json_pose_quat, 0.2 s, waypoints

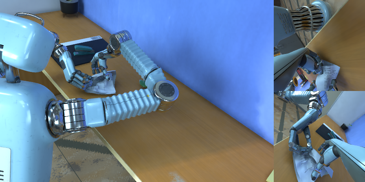R 576 -175 68, -18 -17 -97, 69 68 -25, 93, tips 16 35 127, 25 151 127, 6 138 127, -11 125 122, -27 136 106. L 551 -118 45, 50 -80 -33, 77 23 60, 0, tips 15 -79 126, 25 -90 128, 7 -91 128, -11 -90 122, -28 -93 106. Camera -467 -413 750, 81 5 -58, 13 -99 9
{"right": {"position": [0.576, -0.175, 0.068], "rotation": [0.050, -0.386, -0.914, 0.113], "gripper": 0.093, "thumb": [0.016, 0.035, 0.127], "index": [0.025, 0.151, 0.127], "middle": [0.006, 0.138, 0.127], "ring": [-0.011, 0.125, 0.122], "little": [-0.027, 0.136, 0.106]}, "left": {"position": [0.551, -0.118, 0.045], "rotation": [0.571, 0.615, 0.536, -0.094], "gripper": 0.000, "thumb": [0.015, -0.079, 0.126], "index": [0.025, -0.090, 0.128], "middle": [0.007, -0.091, 0.128], "ring": [-0.011, -0.090, 0.122], "little": [-0.028, -0.093, 0.106]}}

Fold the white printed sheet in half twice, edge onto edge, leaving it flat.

{"right": {"position": [0.578, -0.174, 0.067], "rotation": [0.044, -0.399, -0.914, 0.064], "gripper": 0.070, "thumb": [0.016, 0.047, 0.128], "index": [0.025, 0.138, 0.127], "middle": [0.006, 0.125, 0.127], "ring": [-0.011, 0.113, 0.122], "little": [-0.027, 0.124, 0.106]}, "left": {"rotation": [0.572, 0.614, 0.536, -0.094], "thumb": [0.017, -0.089, 0.123], "index": [0.023, -0.083, 0.125], "middle": [0.006, -0.086, 0.126], "little": [-0.027, -0.092, 0.106]}}
